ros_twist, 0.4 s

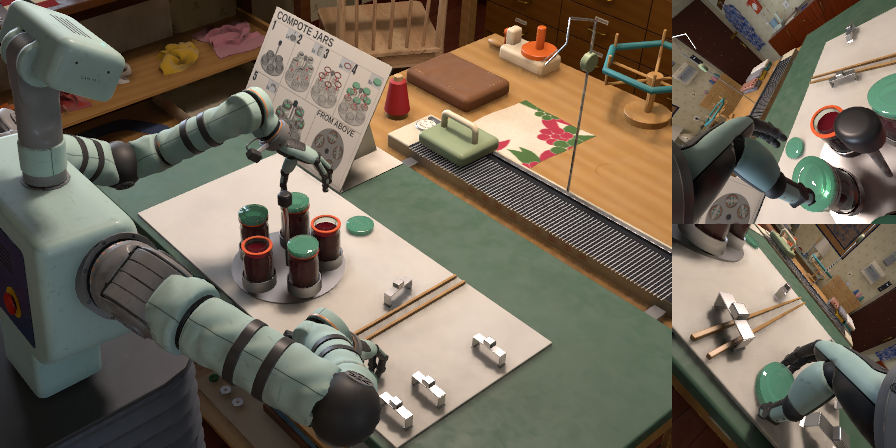R 389 -276 20, 0 0 -100, 100 9 0, 53, tips 13 8 105, 18 73 105, 4 73 105. L 567 100 147, 0 0 -100, -85 53 0, 69, tips 13 2 105, 19 -80 105, 3 -81 105. Base. Camera -345 -1130 1195, 50 63 -60, 77 -63 -1

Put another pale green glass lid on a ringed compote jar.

right_twist: {linear: {x: 0.000, y: 0.001, z: 0.019}, angular: {x: 0.00, y: 0.00, z: 0.01}}
right_gripper: {position: 0.037}
right_thumb: {thumb_x: 0.001, thumb_y: 0.003, thumb_z: -0.002}
right_index: {index_x: 0.000, index_y: -0.002, index_z: -0.001}
right_middle: {middle_x: -0.001, middle_y: -0.003, middle_z: -0.001}
left_twist: {linear: {x: 0.200, y: -0.055, z: -0.023}, angular: {x: 0.00, y: 0.01, z: 0.05}}
left_gripper: {position: 0.073}
left_thumb: {thumb_x: 0.000, thumb_y: -0.002, thumb_z: 0.000}
left_index: {index_x: -0.002, index_y: 0.000, index_z: 0.000}
left_middle: {middle_x: 0.000, middle_y: 0.000, middle_z: 0.000}
cmd_vel: {linear: {x: 0.000, y: 0.000}, angular: {z: 0.000}}
